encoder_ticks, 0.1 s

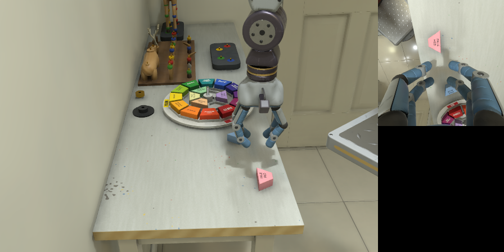R joints -35 38 141 -4 1 -14, 500 197 85, 1 0 -100, 60 80 1, 32, tips 18 -25 147, 18 23 146, -18 20 146, -18 -23 146. Torso joints 520. Base. Camera 14 685 550, 71 -45 -54, -56 -83 -5
1651,2478,3647,2007,2062,1885,32,18,-25,147,18,23,146,-18,20,146,-18,-23,146,520,0,0,2048

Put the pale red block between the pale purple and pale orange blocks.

1579,2482,3680,2016,2027,1942,32,18,-26,147,18,23,146,-18,20,146,-18,-23,146,520,0,0,2048
